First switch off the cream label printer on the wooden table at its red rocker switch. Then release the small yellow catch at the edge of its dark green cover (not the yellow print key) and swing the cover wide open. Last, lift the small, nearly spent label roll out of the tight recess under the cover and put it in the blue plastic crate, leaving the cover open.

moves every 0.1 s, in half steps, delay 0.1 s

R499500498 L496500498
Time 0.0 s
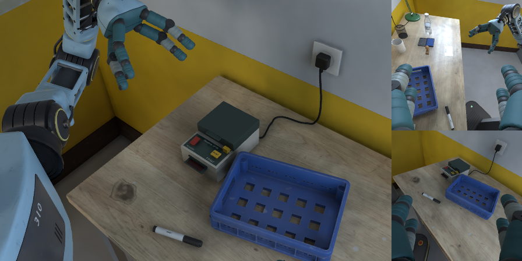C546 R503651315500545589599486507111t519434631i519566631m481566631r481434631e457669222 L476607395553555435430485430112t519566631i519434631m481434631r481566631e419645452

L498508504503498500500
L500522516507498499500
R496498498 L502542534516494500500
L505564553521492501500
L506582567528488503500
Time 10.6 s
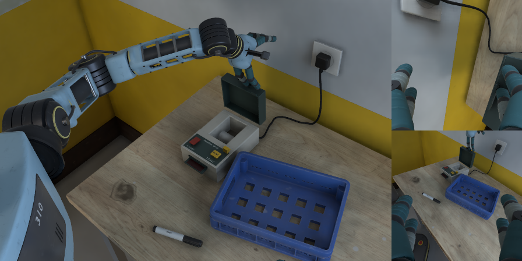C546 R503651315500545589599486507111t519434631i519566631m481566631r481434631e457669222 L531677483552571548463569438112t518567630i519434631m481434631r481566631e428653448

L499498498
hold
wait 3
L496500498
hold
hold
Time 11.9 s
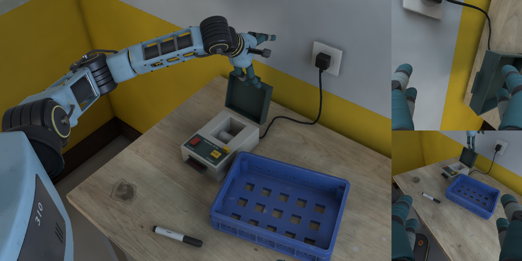C546 R503651315500545589599486507111t519434631i519566631m481566631r481434631e457669222 L529676480549574546466565432112t518567630i519434631m481434631r481566631e427653448

L461490459464470501500
L463500461463470502500
L464514465463468502500
L466526468463468502500e505524491
L469534471463468502500e505528488
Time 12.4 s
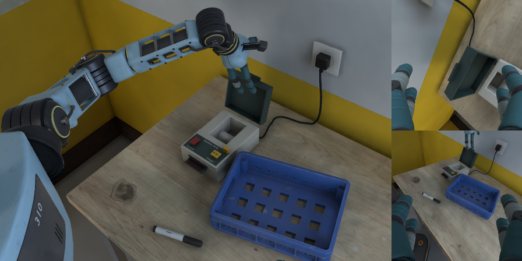C546 R503651315500545589599486507111t519434631i519566631m481566631r481434631e457669222 L522677473540584536482546413112t518567630i519434631m481434631r481566631e427655448

L469538471463468502500e504532486
L469538471463468502500
L467538473463468502500
L468538474463470502500
L468540474463470502500
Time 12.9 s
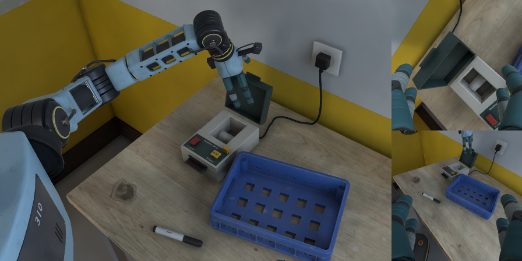C546 R503651315500545589599486507111t519434631i519566631m481566631r481434631e457669222 L516685468533592521501522403112t518567630i519434631m481434631r481566631e427661445

L470540473463470502500
L468540474463468502500
L470540473463468502500
L468540474463468502500
L468540474463470502500e494538477
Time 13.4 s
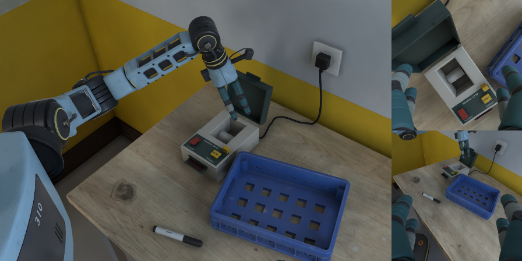C546 R503651315500545589599486507111t519434631i519566631m481566631r481434631e457669222 L511693463529596504522497402112t518567630i519434631m481434631r481566631e425667442

L468540474463470502500
L472536476466474502500
L477530478473478502500
L483518486483484501500
hold
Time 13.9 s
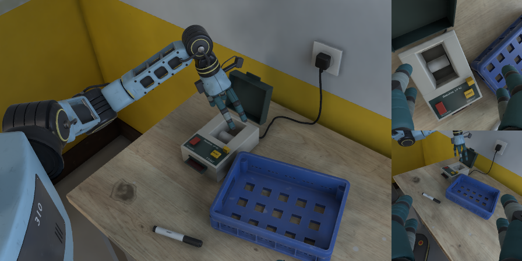C546 R503651315500545589599486507111t519434631i519566631m481566631r481434631e457669222 L506700459528595488538478410112t518567630i519434631m481434631r481566631e423673438

L495502494496496501500
L497500497
hold
hold
Lt500499501
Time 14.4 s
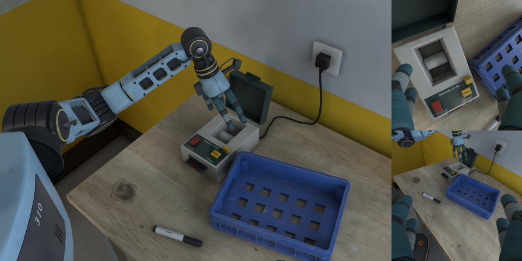C546 R503651315500545589599486507111t519434631i519566631m481566631r481434631e457669222 L505700458528595487540476412112t518566631i519434631m481434631r481566631e423673438

Lt500489505i500507503m500507503r500492503
Lt500460510i500526508m500526508r500480507
Lt500434504i500547508m500547508r500456509
Lt500420487i500547505m500547505r500456506
Lt500435476i500536501m500536501r500467502
Li500516500m500516500r500484500
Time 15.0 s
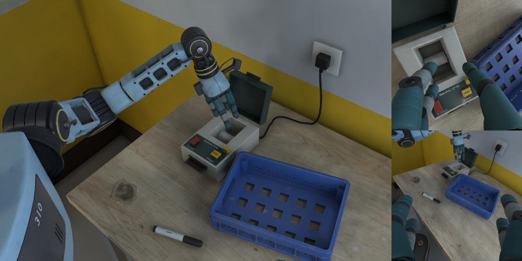C546 R503651315500545589599486507111t519434631i519566631m481566631r481434631e457669222 L505700458528595487540476411000t518490633i519477640m481478640r481526641e423673438

Lt500479486i500514499m500507499r500492499
Lt500483487i500513499r500493499
L497502497t500485488i500515499
L499516498t500487488i500515499
L500534500t500486487
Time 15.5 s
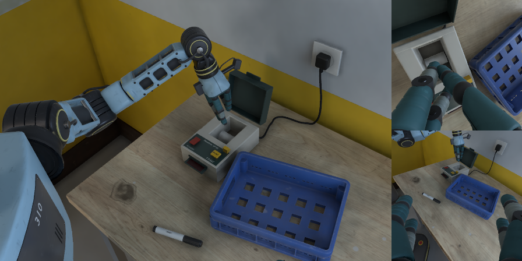C546 R503651315500545589599486507111t519434631i519566631m481566631r481434631e457669222 L505701458528595487540476411000t518481629i519470641m481490639r481512640e423674438

L500554503i500513500
L501568504t500486487
L501574504i500512500e499520483
L502572506t500487487i500516499
L503564503i500518499
